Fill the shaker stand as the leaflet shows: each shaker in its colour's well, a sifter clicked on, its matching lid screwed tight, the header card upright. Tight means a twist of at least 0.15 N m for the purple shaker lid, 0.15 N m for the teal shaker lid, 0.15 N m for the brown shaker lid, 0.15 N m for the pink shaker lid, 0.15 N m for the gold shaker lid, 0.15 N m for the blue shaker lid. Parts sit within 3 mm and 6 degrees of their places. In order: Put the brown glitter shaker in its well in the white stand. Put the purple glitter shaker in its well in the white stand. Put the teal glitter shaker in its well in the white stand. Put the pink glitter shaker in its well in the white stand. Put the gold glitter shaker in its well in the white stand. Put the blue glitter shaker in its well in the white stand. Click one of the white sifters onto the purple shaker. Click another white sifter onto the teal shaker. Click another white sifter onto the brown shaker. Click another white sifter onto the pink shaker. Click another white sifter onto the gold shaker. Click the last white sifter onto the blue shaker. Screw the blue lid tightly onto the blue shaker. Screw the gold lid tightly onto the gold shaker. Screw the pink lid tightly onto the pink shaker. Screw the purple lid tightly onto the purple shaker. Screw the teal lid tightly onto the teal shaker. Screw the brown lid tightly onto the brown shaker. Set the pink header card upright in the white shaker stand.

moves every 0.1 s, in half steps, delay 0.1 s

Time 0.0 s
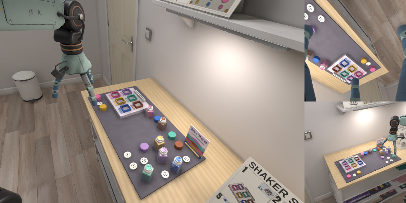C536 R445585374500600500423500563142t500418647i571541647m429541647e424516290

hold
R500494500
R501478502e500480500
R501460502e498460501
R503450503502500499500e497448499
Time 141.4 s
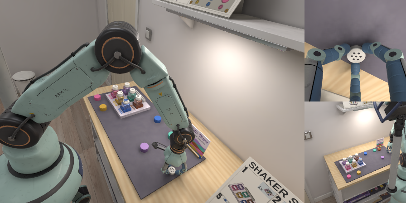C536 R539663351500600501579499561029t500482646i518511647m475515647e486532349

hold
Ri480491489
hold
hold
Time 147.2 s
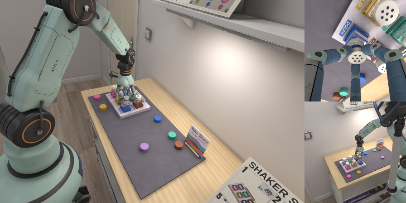C536 R476637445500600499579501562027t500486644i516512646m474516647e445518387

R493504505493500488500t499509496m526490488
R490506508491498484500
R490506506490498485500
R493508505488500486500
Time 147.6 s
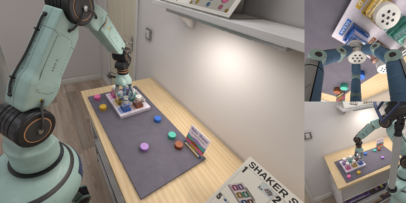C536 R475638446508599494578498562027t500486645i516511646m475517647e443518390

R497510503487500490500
R501510502490500496500
R501506493493500499500
R500504489503500501500
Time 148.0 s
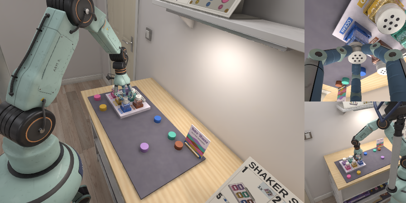C536 R474640446514598485578498563027t500486645i516511646m475517647e442521394

R501504491519500503500
R501506493528500504500
R500506496525500503500t499509496i478495489m525488488
R500506500516500502500
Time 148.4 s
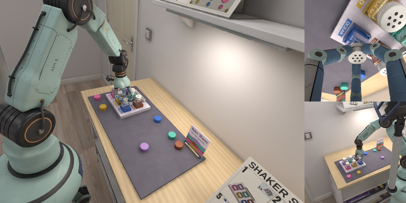C536 R474641444512599499578491562027t500486645i516511647m475517647e442518390

R500508500
R500508500
hold
R500506500
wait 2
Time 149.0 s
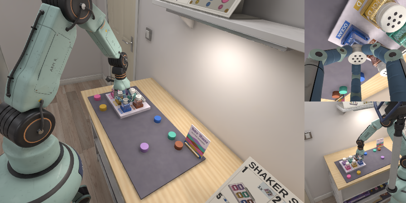C536 R474642444512599504578489561027t500486645i516512646m475517647e443517388

R500500500500500500500t499508497m525488488
hold
hold
hold
R500500500
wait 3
Rt499506497i484494493m521490491
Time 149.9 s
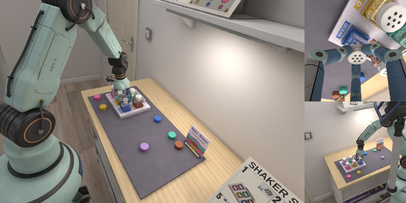C536 R474642444512599503578489561027t500486645i516512646m475517647e442517388

R500504500t500502499i493498498m508496498
R500506500t500499500i500501500m499500500
Rt500497500i502502500m498501500
Rt500495500i504503500m496502500
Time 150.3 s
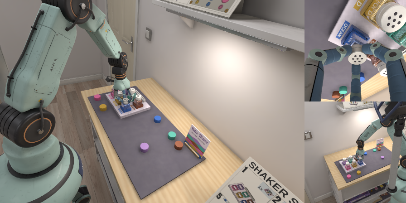C536 R474642444512599504578489561030t500485645i517512647m473517647e442517388

Rt500480500i515508499m487507499
Rt500481501m487506499
Ri510504500m494502500
Rm502498500
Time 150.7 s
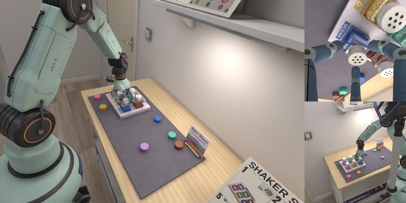C536 R474643444512599504578489561060t500466646i530519646m462523646e443517388

Rm507496500
R503498501
R516484496
R535470490500496500500m501499500
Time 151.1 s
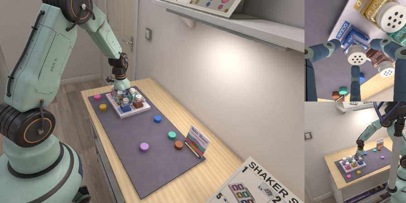C536 R475642444512599503578489561058t500464646i532519647m467519647e443517388

R567480484496472502500
R592502478493444503500
R601520476491422504500
R594528477491410504500
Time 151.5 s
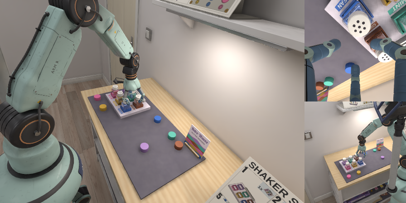C536 R491640440509600503558492581058t500464646i532519647m468519646e448518385

R587530475491406504500
R583530475491406506500
R586530474493406505500
R590530476495408504500t500499500
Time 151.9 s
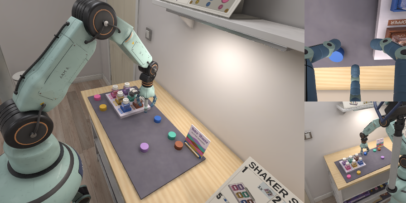C536 R510646435503600501491499600058t500464646i532519647m468519646e461526387

R580524480497426503500
R566518482499448503500
R539510489500472500500
R512504497500490500500
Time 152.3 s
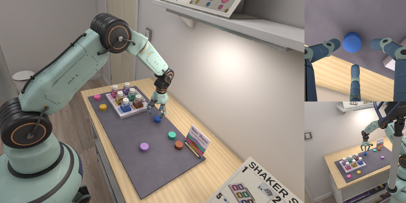C536 R526651431499600500446500584059t500463646i532519647m468519646e472535387

hold
hold
R499520498
R499542498
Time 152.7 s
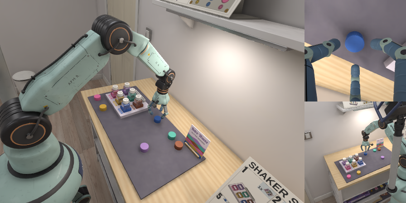C536 R526652431499600500444500583059t500463646i532519647m468519646e473536387

R499548498
R499542498
R499526498
hold
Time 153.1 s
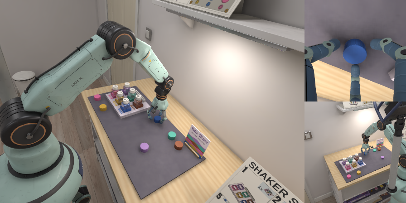C536 R526661430499600500444500583059t500463646i532519647m468519646e476540389

hold
Rt500504500i496497500m504497500
hold
Rt500504500i496497500m504498500
Rt500504500i496497500m504498500
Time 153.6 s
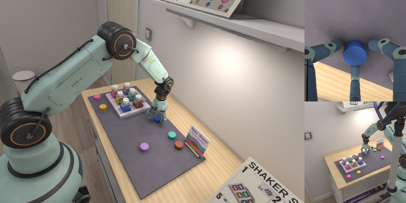C536 R526661430499600500444500583051t500466646i529517647m471517646e476541389

Rt500504500i496497500m504498500
Rt500504500i496498500m504498500
Rt500504500i495498500m504498500
Rt500504500i495498500m504498500
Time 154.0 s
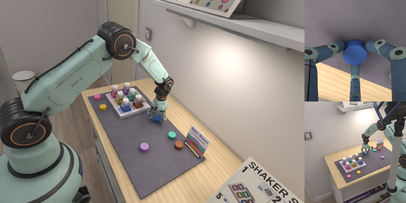C536 R526661430499600500444500583042t500471646i525514647m475515647e476541389

Rt500499500i499499500m501499500
Rt500505498i492495496m508495496
Rt500512495i484491492m516491492
Rt500517494i480489490m521489490
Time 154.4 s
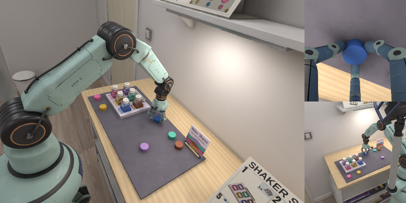C536 R526661430499600500444500583038t500472646i523513646m476513646e476541389

Rt500516494m519490491
R496496502499498498500
R483470505499490498500m519489491
R465444510500478500500
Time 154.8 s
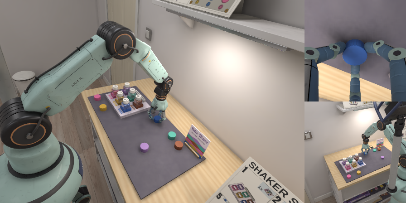C536 R525660430500600499443500582036t500473646i522513646m477513646e476541389

R446442516500454500500i481488490
R432452519500430500500
R428458520501416502500
R430460518499414503500
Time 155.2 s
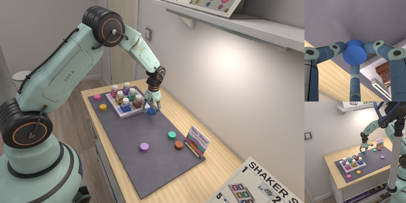C536 R513649434501600500415501553036t500473646i522513646m477513646e467531388

R434464518498416501500
R437466519500416500500
R438466519501416502500
R436464517499416503500
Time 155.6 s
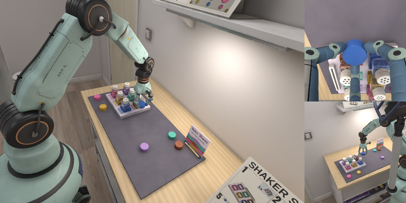C536 R499641438501600500400501491036t500473646i522513646m477513646e457523387

R427462521498416501500
R420464526500420500500
R425482524501442502500
R440504518501466502500
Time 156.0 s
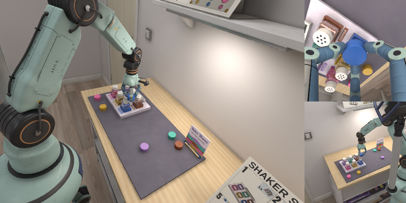C536 R483633443501600500423501436036t500473646i522513646m477513646e448517385

R467510509i482488491m519490491
R490504502
hold
R500500500500500500500
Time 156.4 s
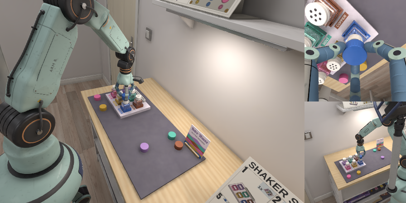C536 R476635444500600500429500429036t500473646i522512646m477513646e444516386

R500500500
R501500502498500501500
R505504502496500506500
R506508504491500510500
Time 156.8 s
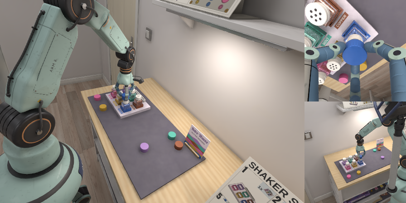C536 R476635445500600499429499429036t500473646i522512646m477513646e445516386

R509508505489500511500
R509508505489500511500
R506510504491500510500
R503510501492500507500
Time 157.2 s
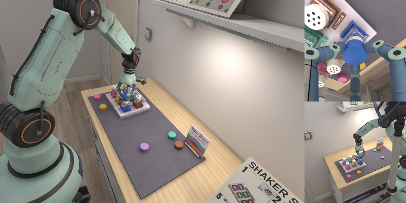C536 R478636445492599492430488430036t500473646i522512646m477513646e448521390

R498506496
R495502493501500497500
R494502491509500490500
R496504495516500485500
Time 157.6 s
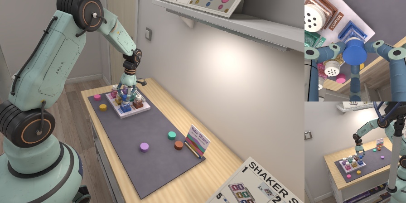C536 R478638445491599490430487430036t500473646i522512646m477513646e449522392

R499506498516500485500
R500506500511500489500
R500510500
R500512500
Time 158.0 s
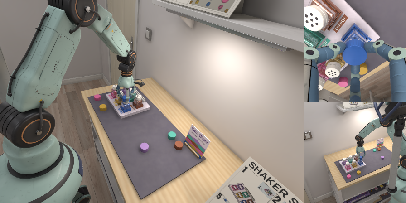C536 R477639444500600500429500429036t500473646i522512646m477513646e446518388

R500512500
R500512500
hold
R502504499
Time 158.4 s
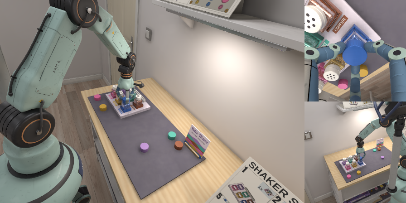C536 R477641444500600500429500429036t500473646i522512646m477513645e447519389

R502504499
hold
R502504499500502500500
R500504500500536500500
R500504500500582500500
R500504500500606500500
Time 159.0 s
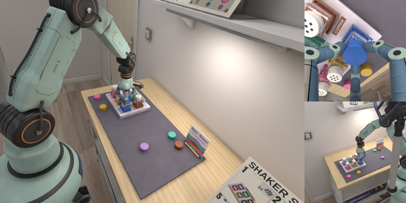C536 R477641444500600500417500444036t500473646i522512646m477514645e447519389

R500504500500610500500
R502504499500610500500
R502504499500612500500t500515494m518488492
R502504499500612500500
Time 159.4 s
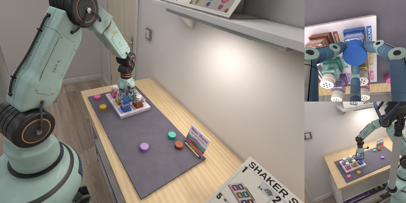C536 R477641444501600500402501521036t500473646i522512646m478514645e447519389

R502504499500612500500
R503504501500610500500
R502504499500612500500
R502504499500610500500
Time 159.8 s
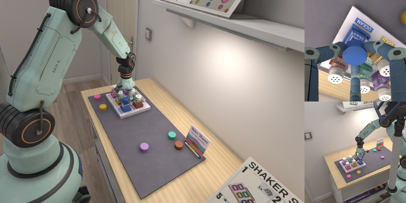C536 R477641444501600500450501586036t500473646i522512646m478514646e447519389

R502504499500610500500
R502506499500612500500
R502506499500612500500
R504504498500612500500i481490491
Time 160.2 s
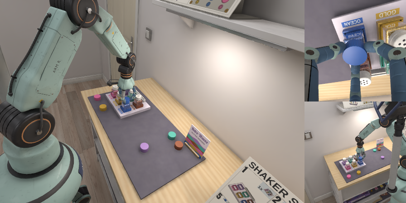C536 R477642444500600500529500596036t500473646i523512646m478513646e447519389

R504504498500612500500
R504504498500610500500
R503504497500610500500
R503504497500610500500
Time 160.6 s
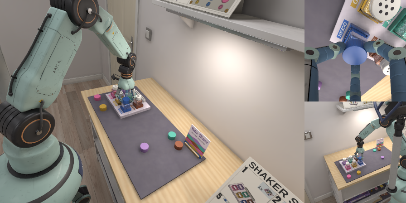C536 R477642444500600500590500544036t500473646i523512646m478513646e447519389

R501506497499612498500
R501506497499610498500
R500504496500612500500
R501504497500610500500
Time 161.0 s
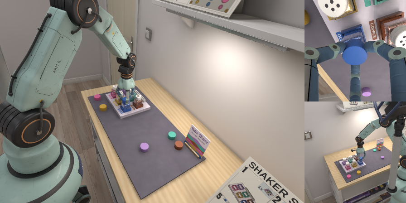C536 R477642444500600500593500464036t500473646i523512646m478513646e447519389

R499506498500610500500t500516493i481491491m517488491
R499504498497610499500
R501504497497610499500
R500504500500612500500
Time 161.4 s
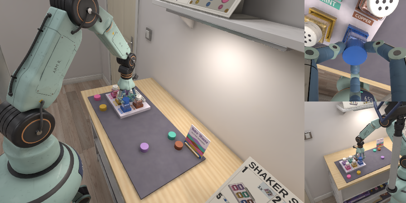C536 R477642444500600500537500407036t500473645i522512646m477513646e447519389

R500502500500608500500
R499502498500574500500
R500502500499530498500
hold
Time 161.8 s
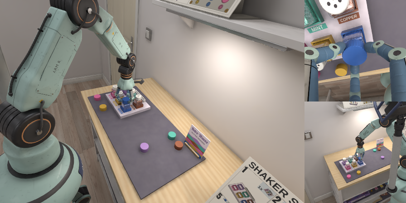C536 R477642444500600500475501403036t500473645i522513646m477513646e447519389

hold
R501502497500498500500t500513495i485491493m516490493
R501502497500496500500t500506498i493496498m507496498
R500502500498496501500t500499500i501500500m500501500
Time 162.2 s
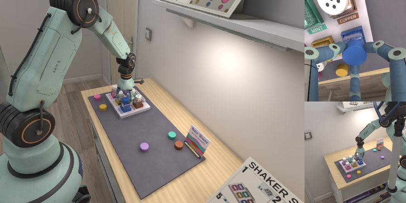C536 R477642444501600500475500403036t500473645i522513646m476512646e447519389

R500502500498494501500t500497500i502501500m498502500
R500504500500490500500t500496500i504502500m497502500
R500504500500482500500i504502500m497502500
R500500500500452500500t500498500i504503500m497502500
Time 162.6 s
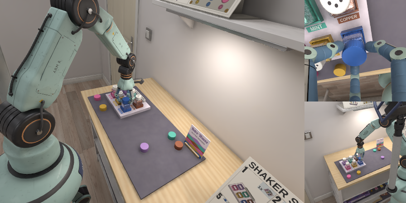C536 R477642444500600500481500402043t500469646i524514646m474514646e447519389

R501498502500420500500t500498500i504502500m497502500
R501498502500406500500
R500500500500404500500t500498501
R500500500501404502500
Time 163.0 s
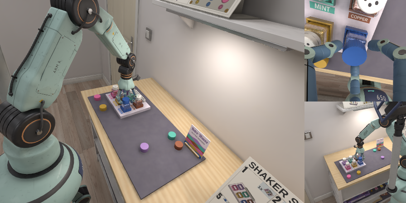C536 R477642444501600500539500408051t500467646i529517646m471516646e447520389

R502502499501404502500m500501500
R502502499500402500500
R500500500500404500500
R498500501500404500500
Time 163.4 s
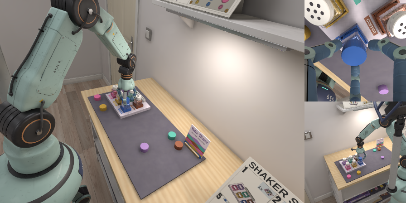C536 R478642444500600500590500457052t500466647i529517646m471517646e447520389

R500500500500404500500
R500500500500402500500
R500500500500404500500
R500500500498404501500
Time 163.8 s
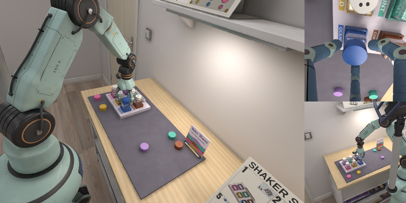C536 R477642444500600500596500528052t500466647i529517646m471517646e447520389

R500500500498410501500
R501500502500444500500
R500500500500478500500
R500500500
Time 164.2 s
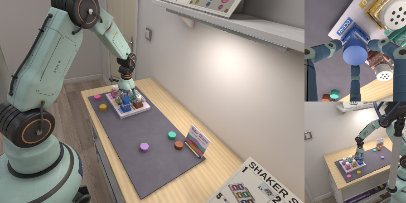C536 R477642444500600500569500572052t500466647i529517646m471517646e447520389

hold
Rt500505500i497498500m504498500
hold
Rt500505500i497498501
Rt500505500i497498500m504498500
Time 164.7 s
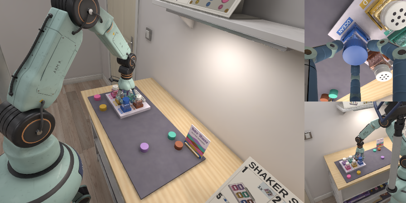C536 R477642444500600499569500573046t500469647i527515646m473516646e447520390

Rt500505500i496498500m503498500
Rt500501500i496498500m503498500
Rt500499500i500501500m503498500
Rm504498501
